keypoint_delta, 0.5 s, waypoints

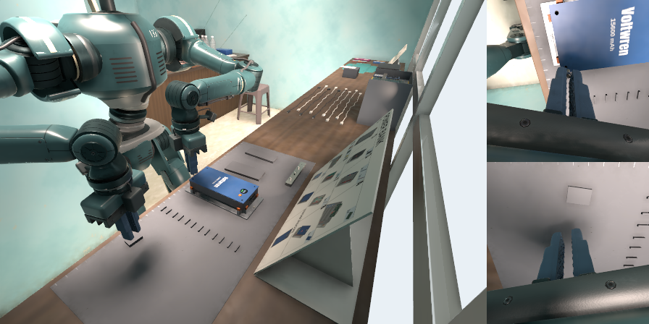R -229 389 331, 0 100 0, 29 0 96, 11. L -139 377 543, 0 100 0, 61 0 -80, 6. Base. Camera 462, 1 54 84, 100 -2 0

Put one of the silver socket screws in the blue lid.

R501500500498500500498500500 L496506500497500505504500496 B499500500
